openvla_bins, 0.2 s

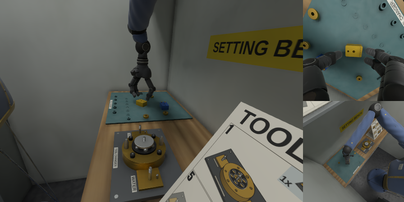R -56 -29 786, -5 93 36, -78 -26 57, 63, tips 0 -44 170, 15 43 172, -15 42 172. Camera 328, 5 -93 -37

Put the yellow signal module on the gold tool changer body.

128 130 129 128 128 128 106 128 128 128 128 128 128 128 128 128
